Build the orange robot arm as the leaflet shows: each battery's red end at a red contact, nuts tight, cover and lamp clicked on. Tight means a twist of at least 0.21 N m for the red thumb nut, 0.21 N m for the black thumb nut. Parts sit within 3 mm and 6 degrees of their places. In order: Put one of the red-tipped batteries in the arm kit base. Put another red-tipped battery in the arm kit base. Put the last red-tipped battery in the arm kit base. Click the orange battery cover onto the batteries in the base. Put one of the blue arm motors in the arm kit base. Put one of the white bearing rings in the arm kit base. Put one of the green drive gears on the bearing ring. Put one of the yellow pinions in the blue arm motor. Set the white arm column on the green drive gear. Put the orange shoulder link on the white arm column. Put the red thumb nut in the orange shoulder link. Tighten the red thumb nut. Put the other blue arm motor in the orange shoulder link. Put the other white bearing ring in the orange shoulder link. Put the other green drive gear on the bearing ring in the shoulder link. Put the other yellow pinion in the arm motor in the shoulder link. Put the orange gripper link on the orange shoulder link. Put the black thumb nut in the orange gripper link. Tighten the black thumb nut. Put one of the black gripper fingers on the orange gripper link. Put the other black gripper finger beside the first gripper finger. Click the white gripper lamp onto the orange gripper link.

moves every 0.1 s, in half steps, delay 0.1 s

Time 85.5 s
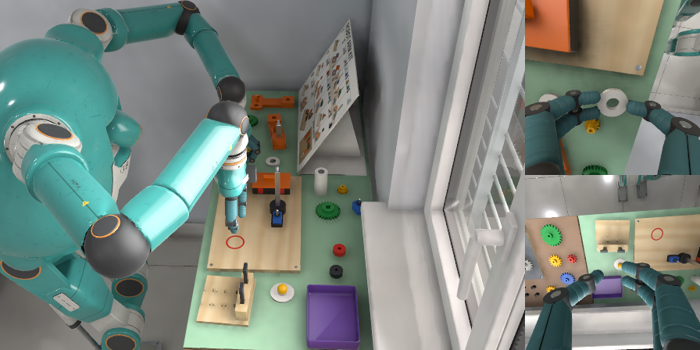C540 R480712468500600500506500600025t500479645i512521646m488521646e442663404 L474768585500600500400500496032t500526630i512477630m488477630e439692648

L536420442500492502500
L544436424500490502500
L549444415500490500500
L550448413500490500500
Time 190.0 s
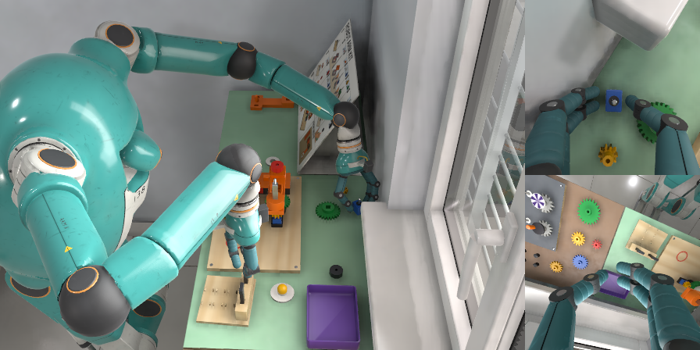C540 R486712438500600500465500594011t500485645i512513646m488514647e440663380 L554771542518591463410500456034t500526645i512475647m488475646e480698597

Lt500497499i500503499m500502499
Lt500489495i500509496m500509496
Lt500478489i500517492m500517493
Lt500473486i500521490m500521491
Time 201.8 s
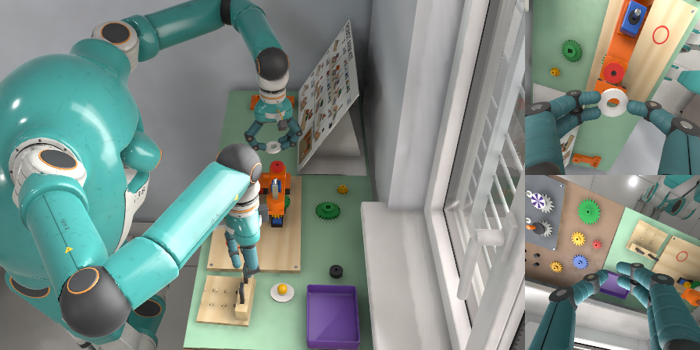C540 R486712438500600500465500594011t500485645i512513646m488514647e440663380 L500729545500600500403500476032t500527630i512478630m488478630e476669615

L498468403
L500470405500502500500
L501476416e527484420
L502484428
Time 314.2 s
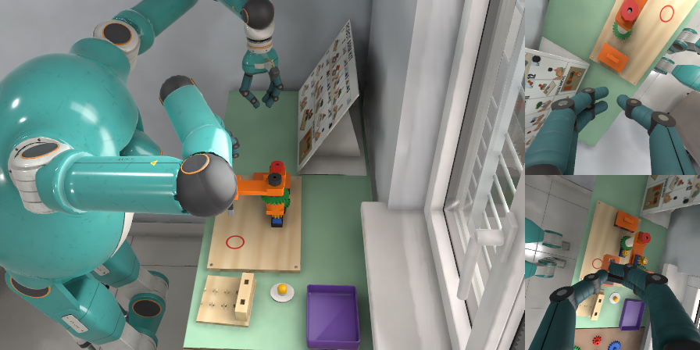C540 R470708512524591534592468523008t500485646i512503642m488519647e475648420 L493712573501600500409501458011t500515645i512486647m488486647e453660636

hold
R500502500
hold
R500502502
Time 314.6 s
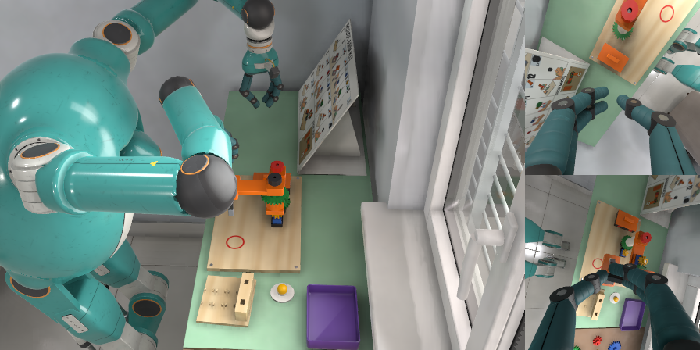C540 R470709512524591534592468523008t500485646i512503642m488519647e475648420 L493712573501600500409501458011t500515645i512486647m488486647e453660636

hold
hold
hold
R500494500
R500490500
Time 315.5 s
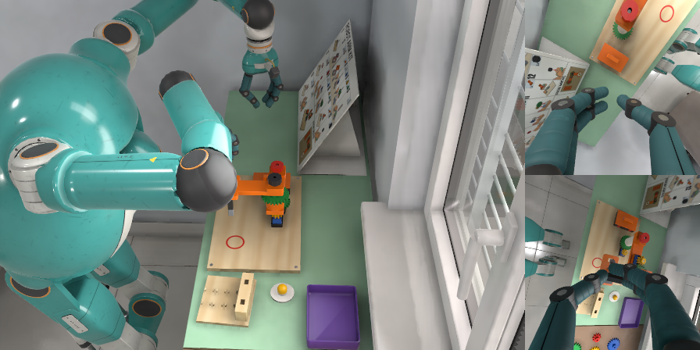C540 R470706513524592532592468523008t500485646i512503642m488519647e475646422 L493712573501600500409501458011t500515645i512486647m488486647e453660636

hold
hold
hold
R498502498504498496500
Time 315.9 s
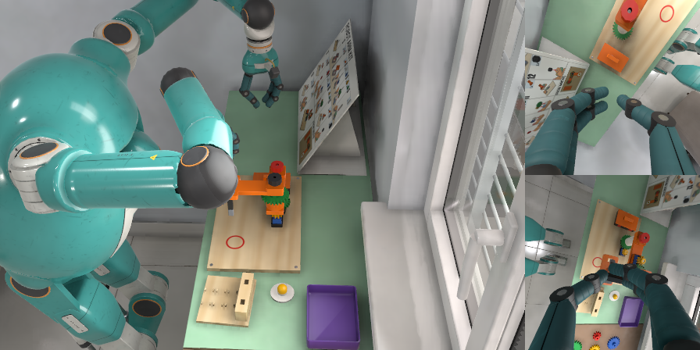C540 R470706513523592531592469523008t500485646i512503642m488519647e475646423 L493712573501600500409501458011t500515645i512486647m488486647e453660636

R496504498507498493500
R498506498505498494500
R500508500
R500508500
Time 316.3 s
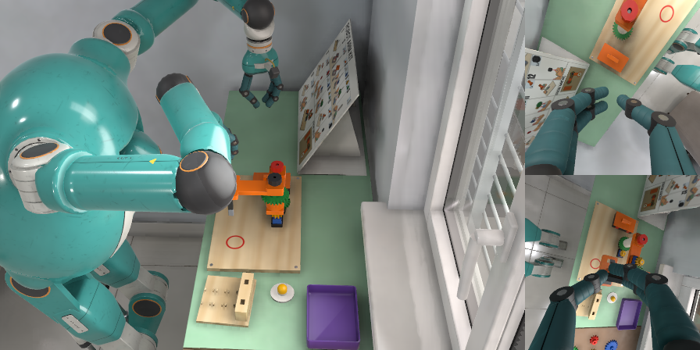C540 R470707513526590534591465524008t500485646i512503642m488519647e474647421 L493712573501600500409501458011t500515645i512486647m488486647e453660636

R498506500
R496504498
R496502498
R496502498
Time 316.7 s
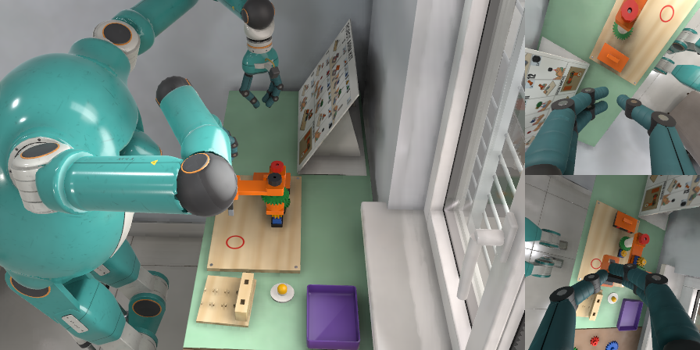C540 R470708512526590534591465524008t500485646i512503642m488519647e475648421 L493712573501600500409501458011t500515645i512486647m488486647e453660636

hold
R500502500
R500502500
R500504500
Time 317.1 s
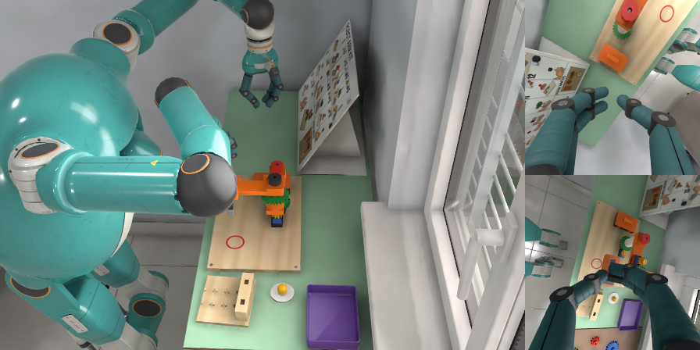C540 R469709512526590534591465524008t500485646i512503642m488519647e475648421 L493712573501600500409501458011t500515645i512486647m488486647e453660636

hold
hold
hold
R500496500
R502490500
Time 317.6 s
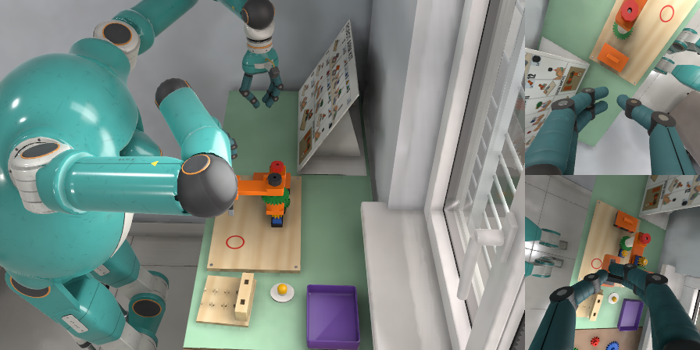C540 R469709512526590534591465524009t500485646i512503642m488519647e475649421 L493712573501600500409501458011t500515645i512486647m488486647e453660636

R504486502498500502500
R506486505496500504500
R504492504
hold
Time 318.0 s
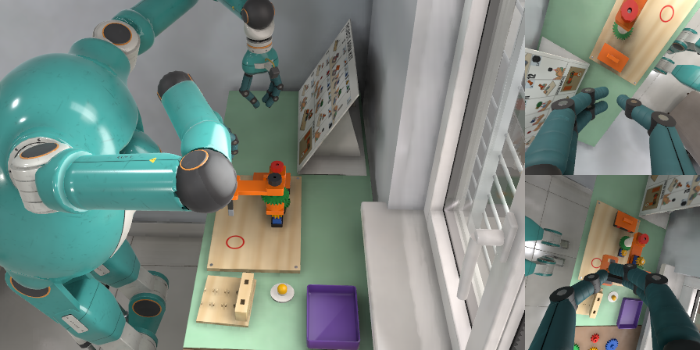C540 R470706513524591533591467524009t500485646i512503642m488519647e475647421 L493712573501600500409501458011t500515645i512486647m488486647e453660636

hold
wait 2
R500502498502498498500
R498504498504498496500
R498506498
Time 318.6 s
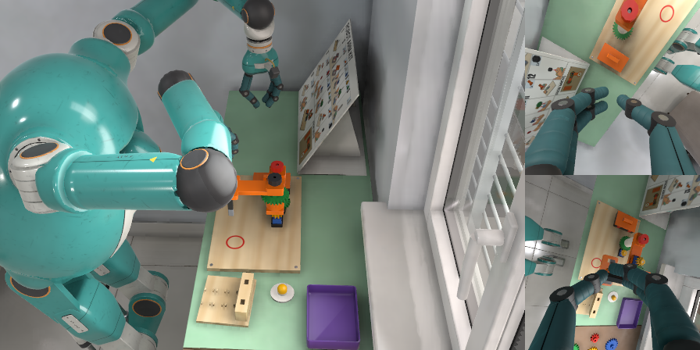C540 R470706513525591533591466525009t500485646i512503642m488519647e475647421 L493712573501600500409501458011t500515645i512486647m488486647e453660636

R500506500
R500506500
R500506500
R498506500
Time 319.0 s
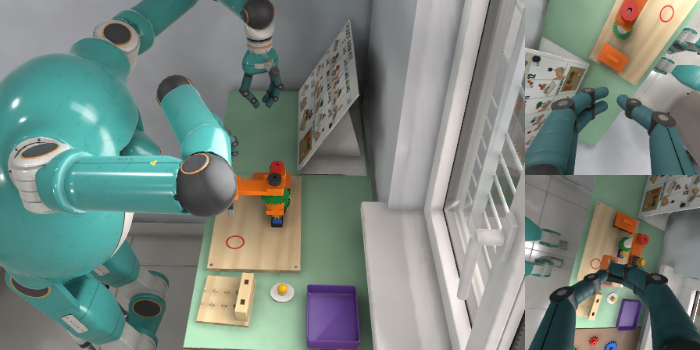C540 R470708513525590535590465525009t500485646i512503642m488519647e475648420 L493712573501600500409501458011t500515645i512486647m488486647e453660636

R496504498
R496502498
R498502498
hold
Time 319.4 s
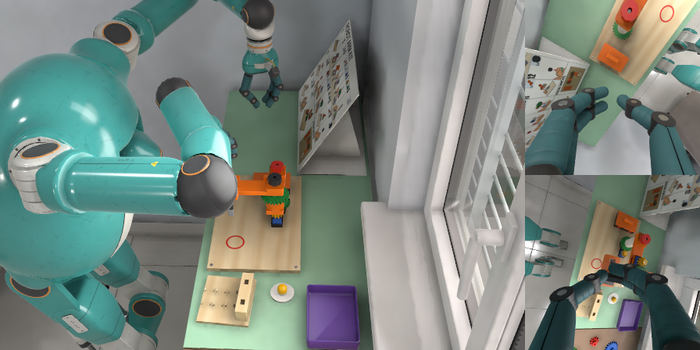C540 R469709512525590535590465525009t500485646i512503642m488519647e475649420 L493712573501600500409501458011t500515645i512486647m488486647e453660636

R500502500
R502502502
hold
hold
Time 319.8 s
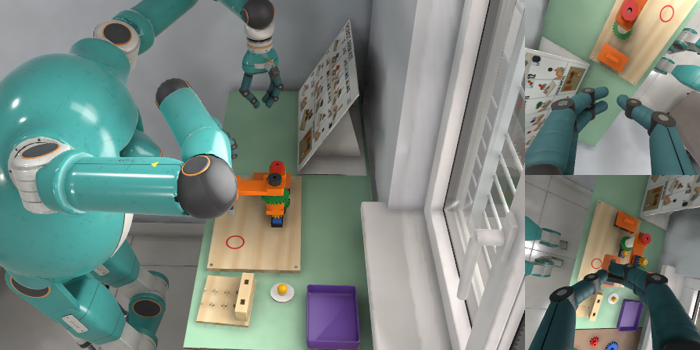C540 R469709512525590535590465525009t500485646i512503642m488519647e475649420 L493712573501600500409501458011t500515645i512486647m488486647e453660636

hold
hold
R504500502496500504500
R505500507489502509500
R507498511487504511500
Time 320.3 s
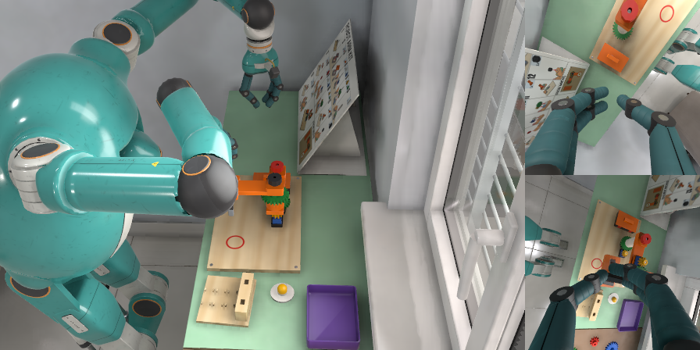C540 R470709512524591533591466525009t500485646i512503642m488519647e475649421 L493712573501600500409501458011t500515645i512486647m488486647e453660636

R509498513485504512500e508480539
R510500515482502514500e509482545
R514500516480502516500e511488549
R514502518478502516500e515500552
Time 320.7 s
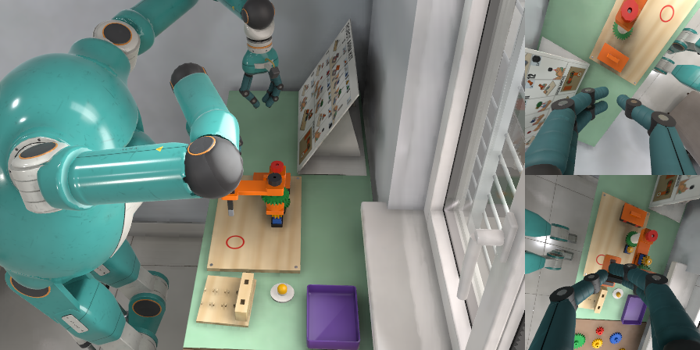C540 R471709515516596522594478526009t500485646i512503642m488519647e477646429 L493712573501600500409501458011t500515645i512486647m488486647e453660636

R514504518478502516500e514504556
R510510515480502514500e511504549
R509516513483500512500e509508543
R507522507491500507500e505508527
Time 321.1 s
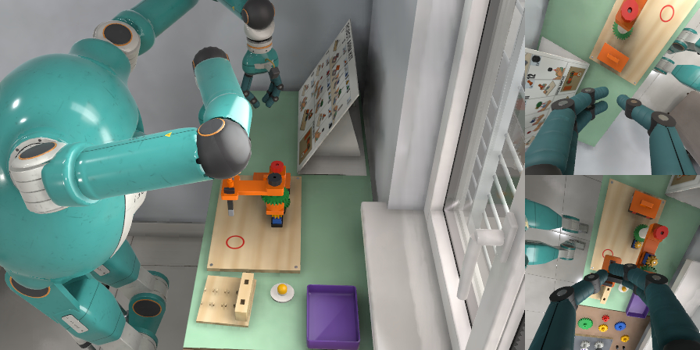C540 R474710518505600506596494527009t500485646i512503642m488519647e480646440 L493712573501600500409500458011t500515645i512486647m488486647e453660636

R502530502e505514511
R500534500
R500536500
R500532500
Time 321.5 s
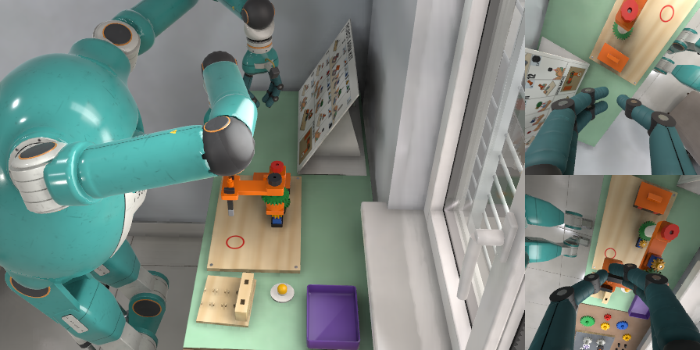C540 R474716519502600502596498527009t500485646i512503642m488519647e481649444 L493712573501600500409500458011t500515645i512486647m488486647e453660636

R500526500
R500520500
R500514500
R502510500
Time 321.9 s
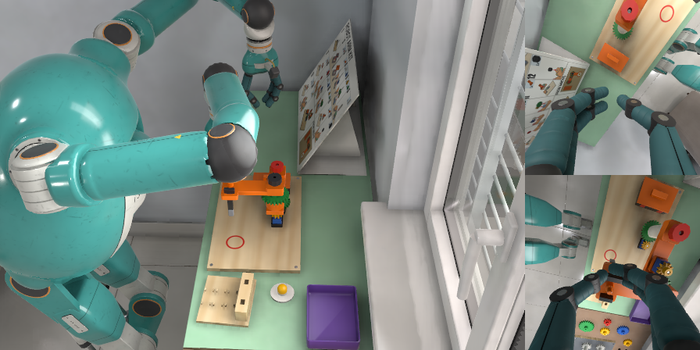C540 R474722519502600502596498527009t500485646i512503642m488519647e482652444 L493712573501600500409501458011t500515645i512486647m488486647e453660636

R502508500
hold
hold
hold
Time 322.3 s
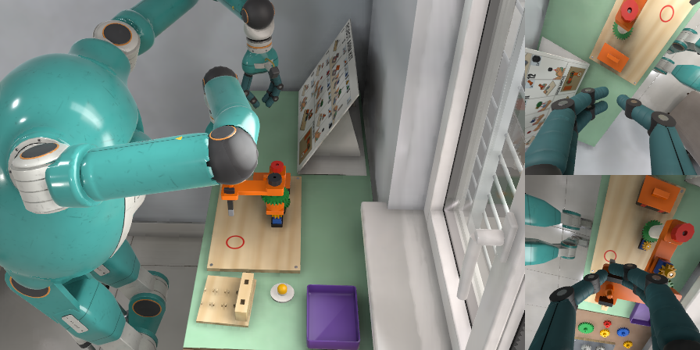C540 R474724519502600502596498527009t500485646i512503642m488518647e482653444 L493712573501600500409501458011t500515645i512486647m488486647e453660636

Rt500506498m500490497
Rt500499500m500499500
Rt500498500i500502500m500501500
R502494500t500498500i500503501m500503500
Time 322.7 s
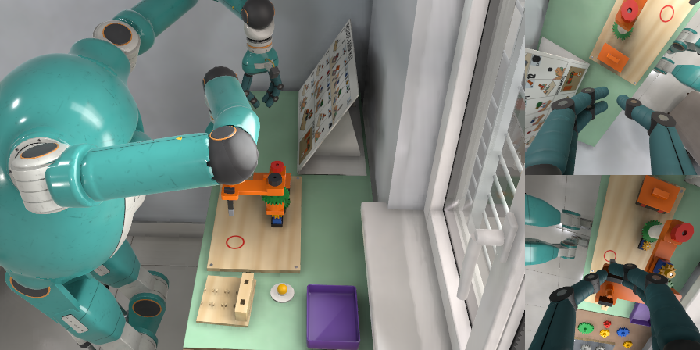C540 R475724519502600502596498527010t500484646i512503642m488519647e482653444 L493712573501600500409501458011t500515645i512486647m488486647e453660636

R502470498t500497500i500505501m500504500
R507444491500498500500t500492500i500513502m500507500
R524446464500494500500t500490499i500518502m500508499
R541466436500488500500i500516503m500504499
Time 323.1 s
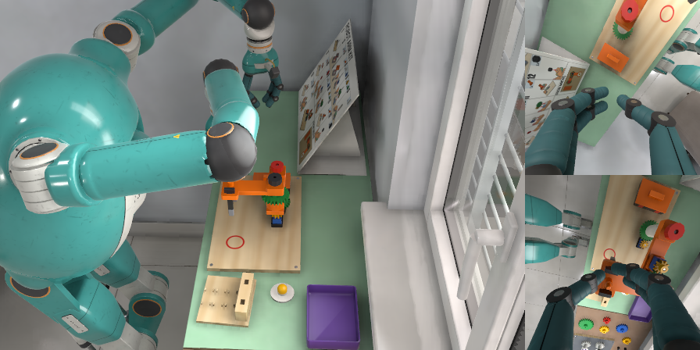C540 R476717518502600502596498527019t500480646i512508643m488523648e481650443 L493712573501600500409500458011t500515645i512486647m488486647e453660636

R549498419498482502500i500511502m500501499
R550522413498478502500t500499500i500506502e482518422
R550532413498476500500i500504501e480522427
R551532415498474500500e477522431
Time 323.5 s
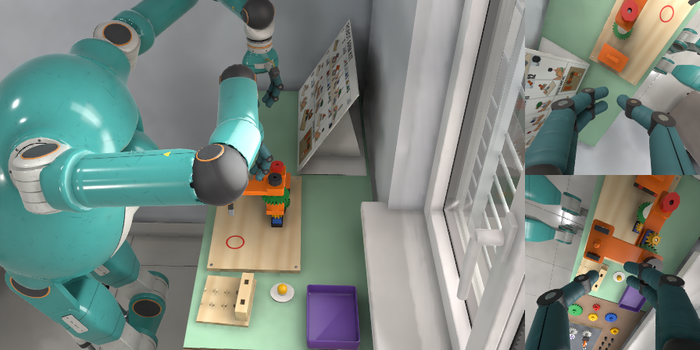C540 R485716502501600502592499539037t500472645i512524646m488527646e478651427 L493712573501600500409500458011t500515645i512486647m488486647e453660636

R549532415498474502500e475522435
R547536417498474500500e474522441
R544548424498474500500
R539564436498474500500
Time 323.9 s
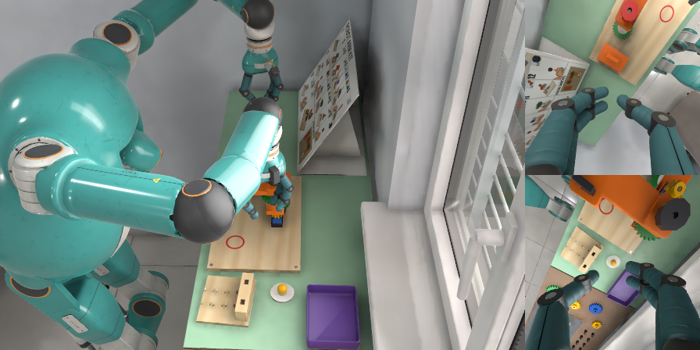C540 R496723484500600501583499556037t500472645i512526647m488527646e473656413 L493712573501600500409501458011t500515645i512486647m488486647e453660636

R525580454498476500500
R513590475498480500500
R505596492500486500500
R500598500500490500500e507548509
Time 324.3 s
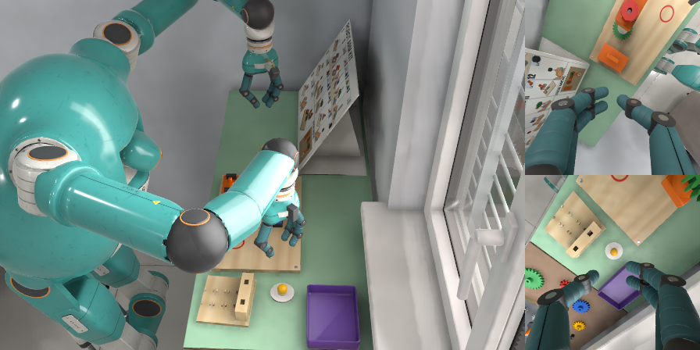C540 R502739474500600500572500570037t500472645i512526647m488527646e471665408 L493712573501600500409501458011t500515645i512486647m488486647e453660636

R498588500e507540511
R500572500500498498500
R502558500
R502540500
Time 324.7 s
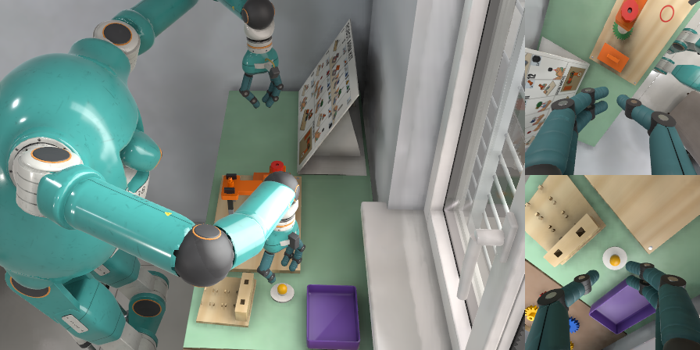C540 R502758474499600500568500573037t500472645i512526647m488527646e472675410 L493712573501600500409500458011t500515645i512486647m488486647e453660636

R500520500
R500508500
hold
hold
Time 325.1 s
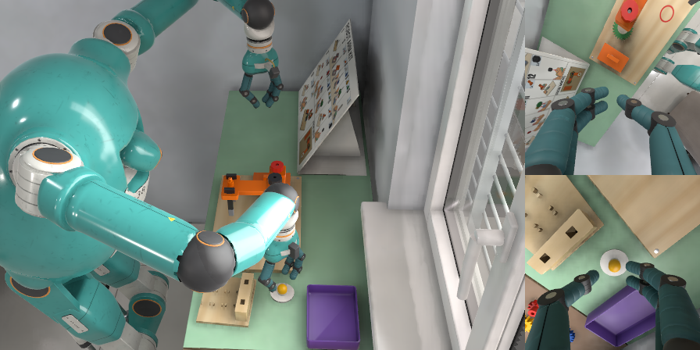C540 R503764474500600500568500573037t500472645i512526647m488527646e472679410 L493712573501600500409501458011t500515645i512486647m488486647e453660636

hold
R500512500
R502526500
R500530500
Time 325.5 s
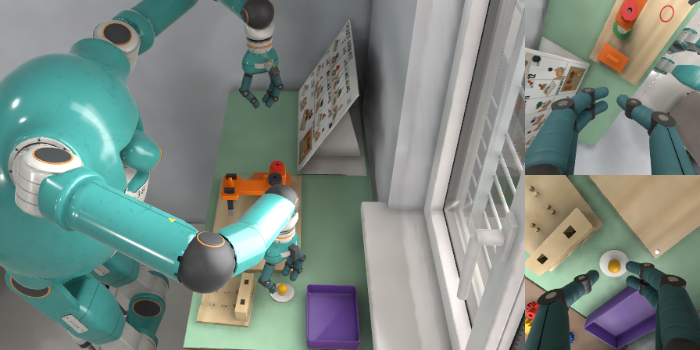C540 R503766474500600500568500573037t500472645i512526647m488527646e473679411 L493712573501600500409501458011t500515645i512486647m488486647e453660636

R500524500
R500520500
R500514500
R500510502
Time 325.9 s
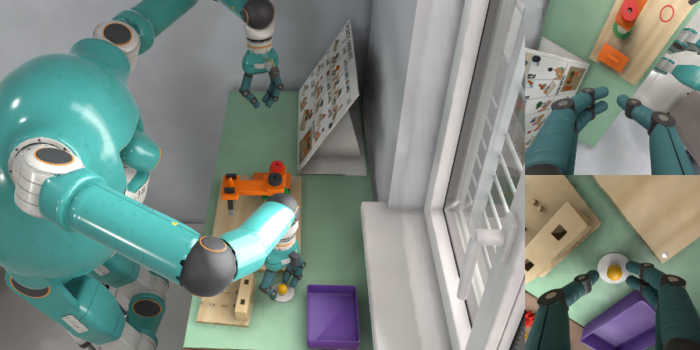C540 R503771474500600500568500573037t500472645i512526647m488527646e473683412 L493712573501600500409501458011t500515645i512486647m488486647e453660636

R500506502
R500504500
hold
hold
